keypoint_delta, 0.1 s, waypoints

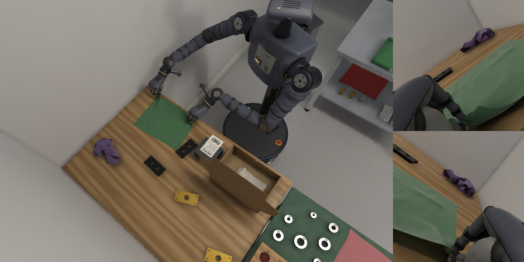R -312 1360 919, -20 91 -37, -57 -41 -72, 0, tips 14 38 125, 17 51 126, 7 45 62, -10 43 56, -22 42 51. L -103 1359 753, -41 89 -19, 68 43 59, 0, tips 15 -39 123, 17 -52 124, 7 -45 62, -10 -43 56, -22 -42 51. Base. Camera 1386, -4 89 44, 100 5 0

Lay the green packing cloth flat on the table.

R500500500502502504497498497t503510496i502493497m500499504r500499502l500500502 L501500500t501496498i500503498m500502503r500501502l501501502 B500500500
